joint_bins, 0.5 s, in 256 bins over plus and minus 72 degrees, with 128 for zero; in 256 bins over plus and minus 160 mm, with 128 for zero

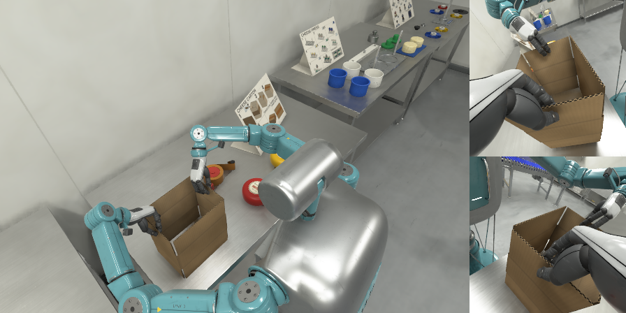R joints 95 15 -81 58 124 -90 -51, 491 -39 1041, -32 -7 -95, -21 98 0, 2, tips 14 37 124, 21 56 125, 3 51 126. L joints 77 36 -46 71 103 -99 -37, 512 204 1042, -32 -7 -94, -22 98 0, 3, tips 15 -36 124, 22 -51 125, 4 -56 126. Torso joints 302. Base. Camera -83 457 1946, 47 -54 -70, -78 -62 -4

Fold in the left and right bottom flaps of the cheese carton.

128 128 128 128 128 128 128 91 128 113 129 128 143 129 128 144 128 128 128 128 128 128 128 128 94 128 143 128 128 111 128 128 114 128 128 128 128 128
